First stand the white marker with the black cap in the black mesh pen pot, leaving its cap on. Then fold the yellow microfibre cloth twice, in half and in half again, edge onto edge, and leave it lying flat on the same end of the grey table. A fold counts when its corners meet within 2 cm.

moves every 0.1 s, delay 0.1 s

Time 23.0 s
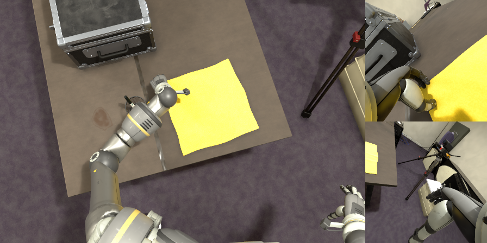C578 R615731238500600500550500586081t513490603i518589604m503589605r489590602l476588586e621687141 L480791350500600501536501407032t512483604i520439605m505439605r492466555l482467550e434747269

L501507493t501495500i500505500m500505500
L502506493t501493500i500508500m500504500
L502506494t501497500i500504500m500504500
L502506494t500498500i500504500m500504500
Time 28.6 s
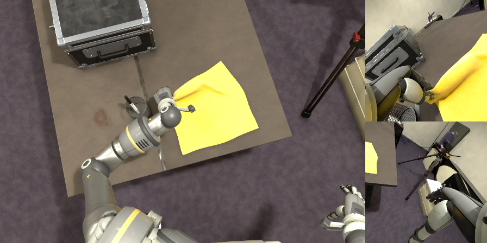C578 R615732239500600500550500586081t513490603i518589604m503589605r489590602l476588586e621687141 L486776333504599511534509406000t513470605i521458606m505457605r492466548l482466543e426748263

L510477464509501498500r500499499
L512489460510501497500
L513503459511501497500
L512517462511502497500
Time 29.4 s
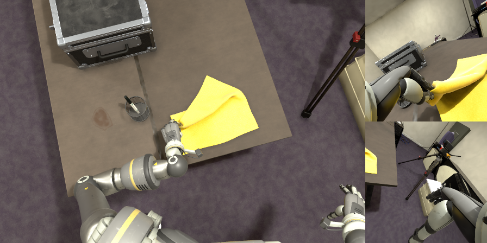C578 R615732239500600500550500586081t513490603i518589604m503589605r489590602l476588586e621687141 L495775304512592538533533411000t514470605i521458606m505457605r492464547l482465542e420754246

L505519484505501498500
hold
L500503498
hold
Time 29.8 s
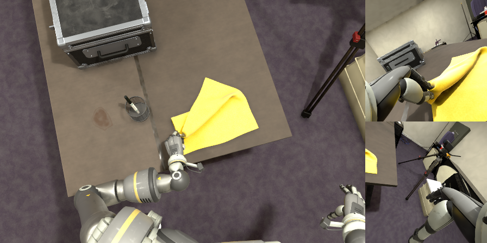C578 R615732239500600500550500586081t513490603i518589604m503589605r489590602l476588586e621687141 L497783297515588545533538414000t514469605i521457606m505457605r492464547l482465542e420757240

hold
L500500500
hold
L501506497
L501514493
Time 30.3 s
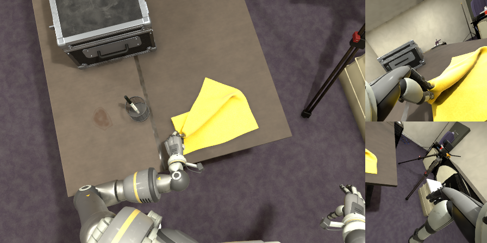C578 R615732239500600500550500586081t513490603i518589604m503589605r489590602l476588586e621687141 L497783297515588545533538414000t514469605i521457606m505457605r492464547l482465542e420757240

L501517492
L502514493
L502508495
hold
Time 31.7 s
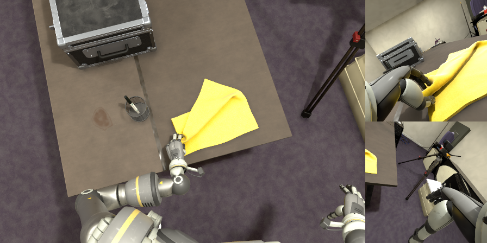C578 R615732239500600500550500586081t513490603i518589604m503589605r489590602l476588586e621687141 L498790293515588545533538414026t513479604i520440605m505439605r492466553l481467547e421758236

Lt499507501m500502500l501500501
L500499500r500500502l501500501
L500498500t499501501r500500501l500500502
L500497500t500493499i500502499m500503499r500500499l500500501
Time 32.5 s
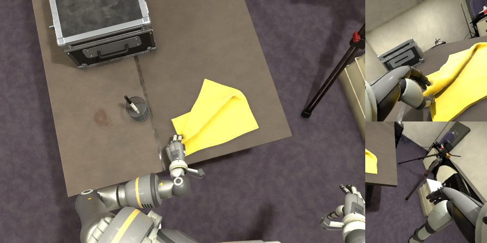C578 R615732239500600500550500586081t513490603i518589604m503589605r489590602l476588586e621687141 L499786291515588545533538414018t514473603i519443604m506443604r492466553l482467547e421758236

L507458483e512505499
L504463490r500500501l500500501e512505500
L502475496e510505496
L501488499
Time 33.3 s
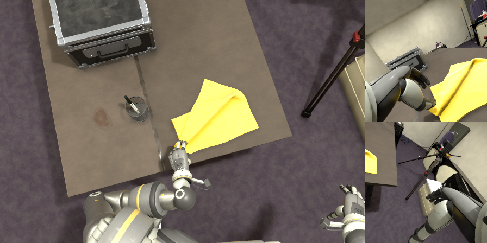C578 R615732239500600500550500586081t513490603i518589604m503589605r489590602l476588586e621687141 L502767283515588545533538414030t513482605i520439605m506439605r492466556l482467550e427761234

L500500501
L503501509499496499500e512505496
L508502520497491498500e527511492
L512503530495487497500t500501500i500499500e543515489
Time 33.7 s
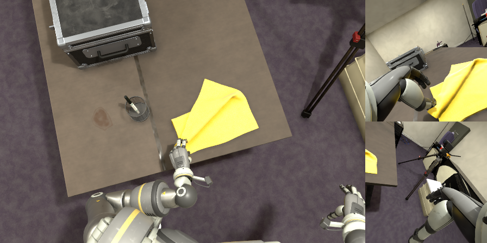C578 R615732239500600500550500586081t513490603i518589604m503589605r489590602l476588586e621687141 L503768286514589544536537415030t513482605i520439605m506439605r492466556l482467550e429762234

L513503536494485496500t500500499i501500500e554515490
L514504539493483495500t500501500i500499500m500499500e556510500
L515504540494483496500e552502514
L515503540494483496500e548496522
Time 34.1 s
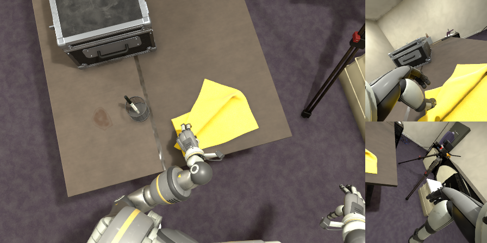C578 R615732239500600500550500586081t513490603i518589604m503589605r489590602l476588586e621687141 L508769301510592538557526422031t512482604i520439605m506439605r492466556l482467550e449768231

L514503539494483496500e545493525
L514503539494483495500t500501500i500499500m500499500e543489527
L514503540494483495500
L514503540494483495500i500499500
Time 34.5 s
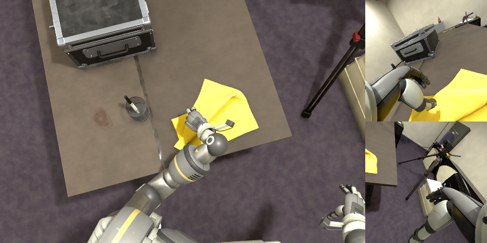C578 R615732239500600500550500586081t513490603i518589604m503589605r489590602l476588586e621687141 L514771318507594532576516437033t512483605i520438605m506438605r492466556l482467550e469765241

L514504539493484496500e535477534
L514504539493484496500t500501500i500499500m500499500e527471541
L513503539494484495500e524467542
L511502532495486496500e520468534
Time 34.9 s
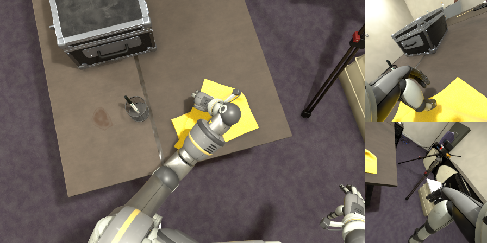C578 R615732239500600500550500586081t513490603i518589604m503589605r489590602l476588586e621687141 L520773334506597524590505457034t512484605i520437606m506437605r492466556l482467550e484755256

L509502523496490497500e514474527
L504501514498494498500e506484516
hold
hold
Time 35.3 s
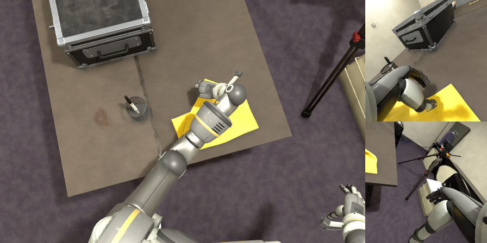C578 R615732239500600500550500586081t513490603i518589604m503589605r489590602l476588586e621687141 L523773343507598520595500469035t512484605i520437606m506437605r492466556l482467550e490744267

hold
L503511506
L506521512
R500500500 L509528516
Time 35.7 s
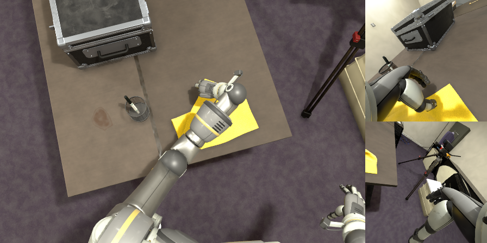C578 R615732239500600500550500586081t513490603i518589604m503589605r489590602l476588586e621687141 L524776344507598520595500469035t512484605i520437606m506437605r492466556l482467550e491743268

L509530517500501500500e511478515
L507526513e509479514
L502520508e506485510
L502516503e505490506
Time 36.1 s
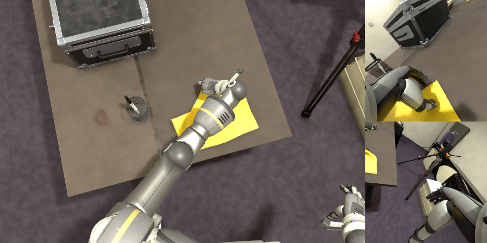C578 R615732239500600500550500586081t513490603i518589604m503589605r489590602l476588586e621687141 L527787350507598520595500468035t512484605i520437606m506437605r492466556l482467550e495735273

L501513501t500498500i500502500m500502500e504492504
L503507500i500501500m500501500e504494502
L504504498t501487498i499506499m499506499r500500499e504496501
L505504498t502476493i499512497m499512497r500500497l501500498e504497501
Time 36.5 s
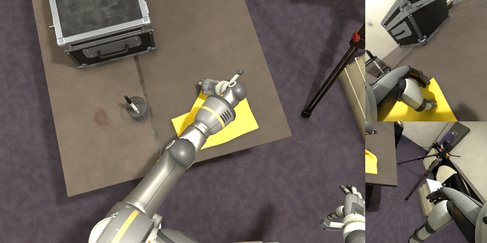C578 R615731238500600500550500586081t513490603i518589604m503589605r489590602l476588586e621687141 L528791351507598521595500468033t512483605i520438605m506437605r492466556l482467550e497731275

L506504497t503471489i499515496m499515495e504496501
L506503497t502478491i499513497m500513497e504496501
L505502498i499509498m500508498r500500498l500500498e504495501
L505501498t502487495i499509498m500508499r500500498e504496501
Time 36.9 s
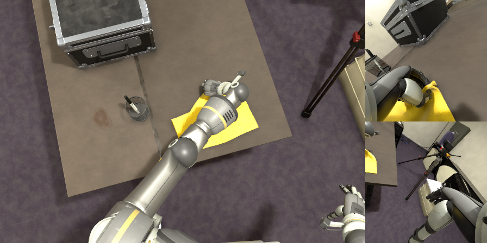C578 R615732239500600500550500586081t513490603i518589604m503589605r489590602l476588586e621687141 L530792350507598520595500468002t514464600i519449603m505449602r492466553l482467548e499729275

Lt502485494i499510497m499508498r500500498l500500498e503496501
L502502499t502484493i499511497m499509498r500500498l501499498
Lt502483492i499512496m499510497r500500498
Li498513496m500511496r500500498l500499498
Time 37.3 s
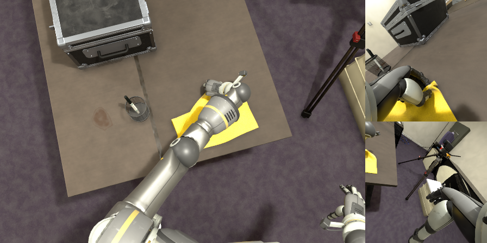C578 R615732239500600500550500586081t513490603i518589604m503589605r489590602l476588586e621687141 L531792350507598521595500468001t514463601i519449604m505450603r492467550l483466545e500727276

Lt502482491m500511496r500499498
Lt502481491i498513495
Lm499511496l500499499
L501501498t502480490i498514495m499511495r499499499
L505492493501504502500m499512495
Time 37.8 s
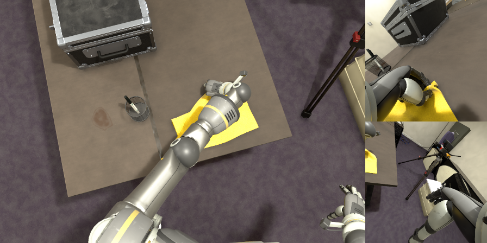C578 R615732239500600500550500586081t513490603i518589604m503589605r489590602l476588586e621687141 L531791350507598520595500468001t514464602i520450605m506451604r492466548l482465543e500727276

L509481487501508505500
L513470481502511507500r500499499
L515465478502513507500t502479489i498515494
L515467477502513507500m498512494
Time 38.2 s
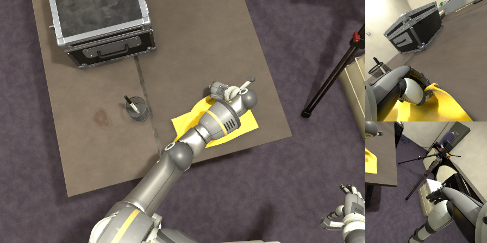C578 R615731239500600500550500586081t513490603i518589604m503589605r489590602l476588586e621687141 L535782344503597522590507457001t515464602i519450605m506452604r491465547l482465543e495735273

L516469479502513507500
L517474479502513508500m499512494
L517480480501514508500t501478489
L517488481501514508500e500502499
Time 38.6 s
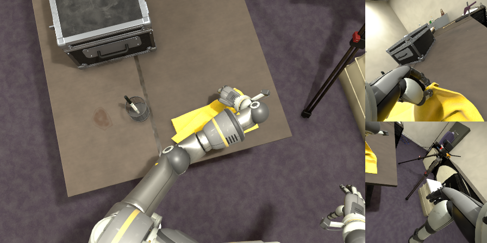C578 R615732239500600500550500586081t513490603i518589604m503589605r489590602l476588586e621687141 L542770335497597525578518441000t516464602i521450605m504454603r492464547l482465543e493739271

L517495482502513507500e501502499
L518503483502513507500m500510495
L519509483502513507500
L520516484502513507500t500478489i496516494
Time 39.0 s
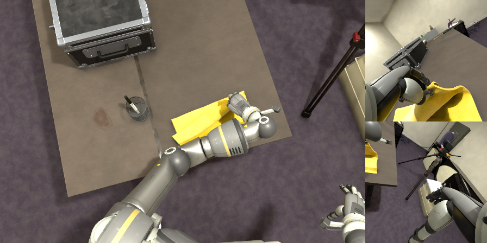C578 R615732239500600500550500586081t513490603i518589604m503589605r489590602l476588586e621687141 L548768328492596528565526429000t517464602i521449606m505454604r492464547l482465543e493740270

L520521484502513507500m499511494
L520524485502514507500i497517493e506500495
L519524485502513507500t500478488e506496500
L516520488501511506500e507494502
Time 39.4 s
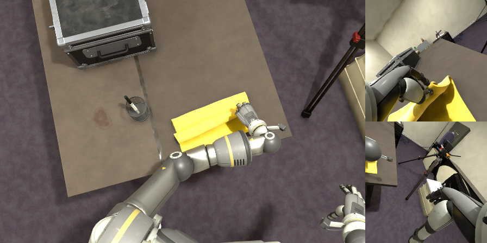C578 R615732239500600500550500586081t513490603i518589604m503589605r489590602l476588586e621687141 L558777321488593534544536417000t517463602i521449606m502459602r492464547l482465543e496741266

L512516491500508504500m502505497e506495501
L506508496500504502500m502504498e503497501
Lt498478488
L501500499500501500500
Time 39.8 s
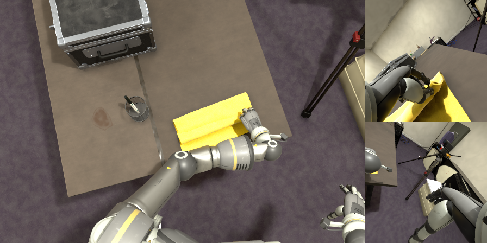C578 R615732239500600500550500586081t513490603i518589604m503589605r489590602l476588586e621687141 L562783318486592536534539414000t519463602i522449606m504460601r492464547l482465543e498739267

L500500500t498477488i494518493m500505497
hold
Lm499506497
hold
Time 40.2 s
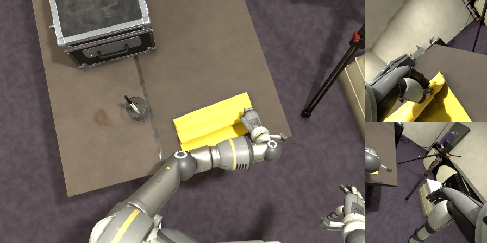C578 R615732239500600500550500586081t513490603i518589604m503589605r489590602l476588586e621687141 L562783318486592536533539414000t519462603i519449606m506460602r492464547l482465543e498739267

Li498520492
hold
hold
Li496519492
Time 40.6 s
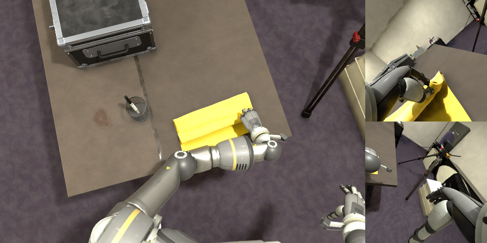C578 R615732239500600500550500586081t513490603i518589604m503589605r489590602l476588586e621687141 L562783318486592536533539414000t519462603i521449606m503462601r492464547l482465543e498740267

hold
Lt497477487
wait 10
L501501498503500501500
L502502495507500503500e507497497
L503502494509500504500e509495498
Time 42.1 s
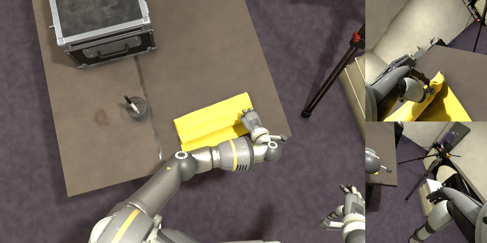C578 R615732239500600500550500586081t513490603i518589604m503589605r489590602l476588586e621687141 L562783317485591539533541415000t520462603i522449606m503463601r492464547l482465543e498740266

L503501495510500504500e510494499
L503501494510500503500e510495497
L503501494509500503500e510497494
L502501494509500504500
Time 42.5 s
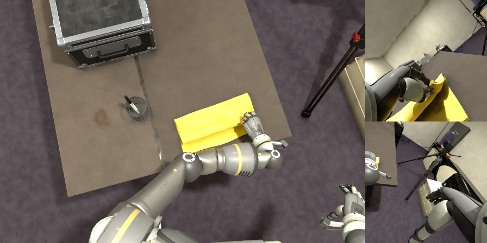C578 R615732239500600500550500586081t513490603i518589604m503589605r489590602l476588586e621687141 L563783315480584551530555422000t520462602i522449606m503463601r492464547l482465543e502737265

L502503494509500504500
L502505495509500503500
L502507496508500503500
L502510496507500503500t497478488
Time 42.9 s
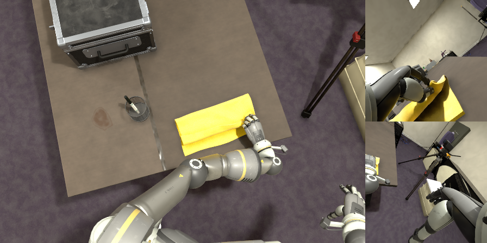C578 R615732239500600500550500586081t513490603i518589604m503589605r489590602l476588586e621687141 L564785313476575562527566430000t520461602i522448607m503463601r492464547l482465543e507738261

L502511497506500502500
L501507498
Li495520492
hold
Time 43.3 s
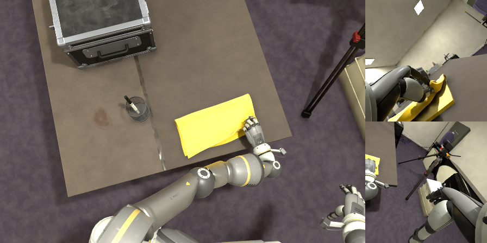C578 R615732239500600500550500586081t513490603i518589604m503589605r489590602l476588586e621687141 L564788313474570567526571435000t520461602i522448607m503463601r492464547l482465543e512738253

hold
hold
L499499501
L499497503t495485493i495517494m501500500r500500501l500501501
L499496504t493500499i497507497m501492503r500501505l500501503
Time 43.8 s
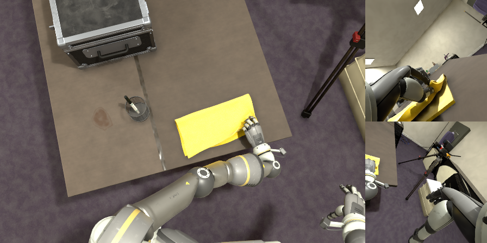C578 R615732239500600500550500586081t513490603i518589604m503589605r489590602l476588586e621687141 L564788313474570566526571435000t520461602i523448607m503463600r492464547l482465543e512738254

L499496504t492507502i497505499m501490505l501502506
L499497503t492512502i498501498m501486504r500501507l500501504
L500498500t491516502i499497498m502482504
L503497490498500500500t493519500i499492498m502479501r500501503l500500501
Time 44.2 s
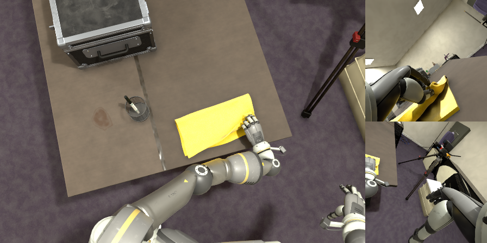C578 R615732239500600500550500586081t513490603i518589604m503589605r489590602l476588586e621687141 L564786314474570566526571434002t516467604i520449606m504456604r492466552l482467548e511738256

L507495480496500499500t498513500i499490499m502480501l501501502
L510492476494500498500t501505500i499493499m501484500
L510488476492500497500t502499500l500500501
L508481481489500496500i498502499
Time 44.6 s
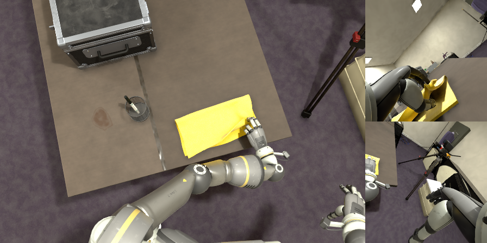C578 R615732239500600500550500586081t513490603i518589604m503589605r489590602l476588586e621687141 L566784307475574563527567431035t511483604i520435605m506436605r492466555l482468549e510738256

L505473487487500495500t501495500i499500500m500496500e491491522
L503467493486500494500t501487498i499505501m499505500r500500499l500500499e490488524
L502466496485500495500t500501500i500502501m500502501r500499500l501500500e489502508
L500471499488500496500i500504501m500504501r500499500e492513494
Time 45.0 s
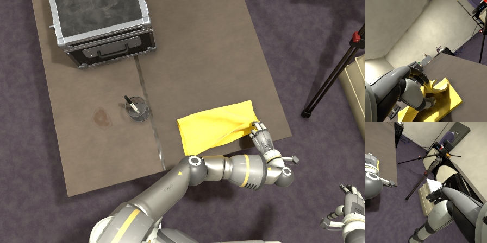C578 R615732239500600500550500586081t513490603i518589604m503589605r489590602l476588586e621687141 L569774301482586548531552420032t512478604i520434605m505432605r492466555l482467549e506736264

L499479500492499497500i500503500m500504500r500500501l500500501e496513489
L500488501496499498500t500502500i500501500m500503500e500507492
Lt501489498i499505499m500504499r500500499l500500499
Lt501501500i500501500m500501500r500500499l501500500
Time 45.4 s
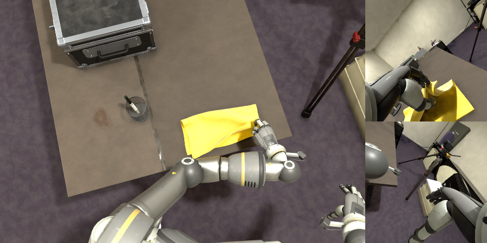C578 R615732239500600500550500586081t513490603i518589604m503589605r489590602l476588586e621687141 L569764300486592536534539414031t512481604i520439605m505437605r492466556l482467550e504740261

Lm500502500
Ll500500501
Li500499500m501502500r500500501
L500500500
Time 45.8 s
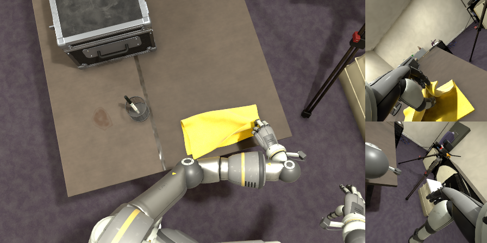C578 R615732239500600500550500586081t513490603i518589604m503589605r489590602l476588586e621687141 L569764300486592536534539414029t513481604i520440605m505438605r492466555l482467550e504740261

Lm501502500
hold
hold
Li500498500
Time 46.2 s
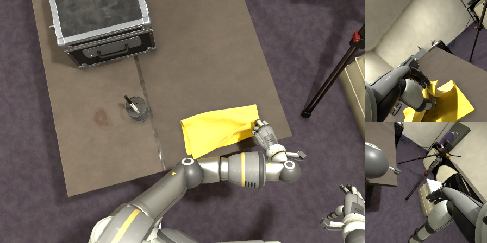C578 R615732239500600500550500586081t513490603i518589604m503589605r489590602l476588586e621687141 L569764300486592536534539414030t513482604i520440605m506439606r492466556l482467550e504740261

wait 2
L499503506500502500500m500502499
L499507515500504500500e492496512
L498512520500506500500e490493517
L499515519500507500500i500498501m500502500e489493517
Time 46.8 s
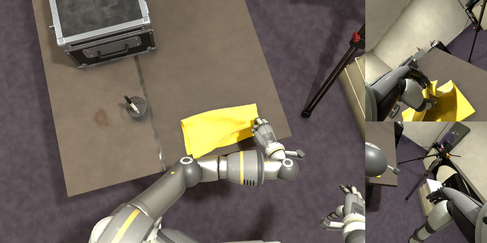C578 R615732239500600500550500586081t513490603i518589604m503589605r489590602l476588586e621687141 L569766303487592537531539413030t513482604i520440605m505439605r492466556l482467550e502740263

L501518511499506500500m500502500e493496511
L503519503e500496504
L505519496500501500500i499499500e505496500
L505517491e507496498
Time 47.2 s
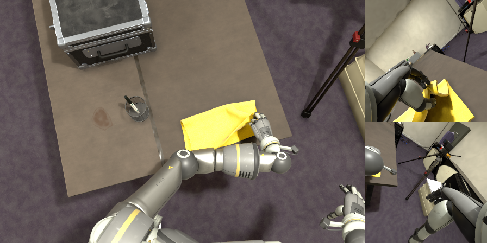C578 R615732239500600500550500586081t513490603i518589604m503589605r489590602l476588586e621687141 L569773308489592537525538411030t513482604i520439606m505441605r492466556l482467550e500737268

L505516489i499500500e507497497
L506514489m500500499e508496496
L504510492e506497497
L501505496m500499500e502499499
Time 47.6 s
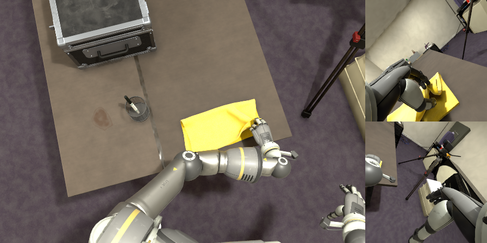C578 R615732239500600500550500586081t513490603i518589604m503589605r489590602l476588586e621687141 L572780304489592537524539411029t513482604i519439606m505441605r492466556l482467550e503736266

Li500501499
L500500500
hold
Lm500499501
hold
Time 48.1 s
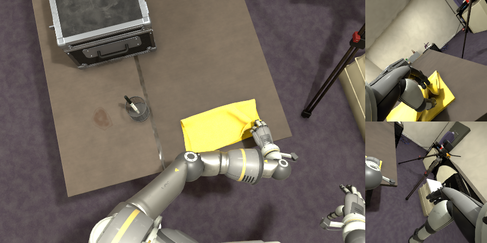C578 R615732239500600500550500586081t513490603i518589604m503589605r489590602l476588586e621687141 L572781303490592537524539411029t513482604i520439605m505440605r492466556l482467550e504735266

L499494505i501501500e499495507
L496485512m501499500e496486517
L494478519e494478524
L493475521e493480522
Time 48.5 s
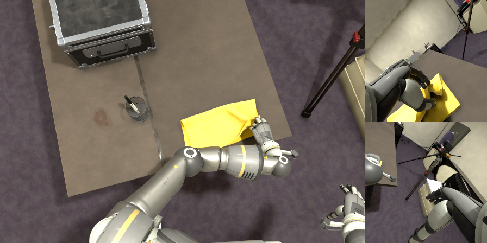C578 R615732239500600500550500586081t513490603i518589604m503589605r489590602l476588586e621687141 L571777306490592537524539411030t513482604i520440605m506439606r492466556l482467550e503733269

L493477522e492485518
L493481523i499500500
L493489522
L495500518
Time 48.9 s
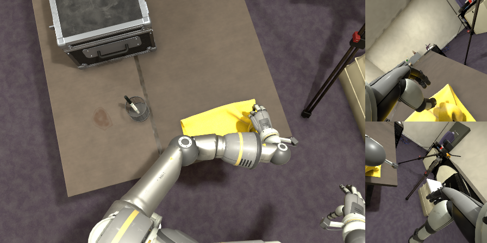C578 R615732239500600500550500586081t513490603i518589604m503589605r489590602l476588586e621687141 L568768316490592537524539411030t513482604i520440605m506439606r492466556l482467550e500726277

L499510509m499501499
L502518498
L504521490m499500500
L504520487
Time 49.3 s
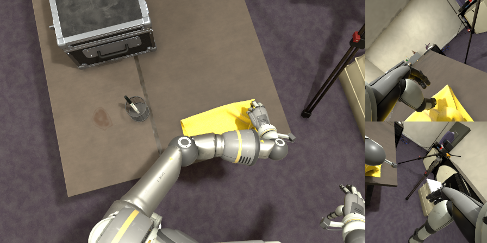C578 R615732239500600500550500586081t513490603i518589604m503589605r489590602l476588586e621687141 L568773318490592537524539411029t513482604i520440605m505440605r492466556l482467550e499727277

L505516486
L505514483
L505511484
L505510484
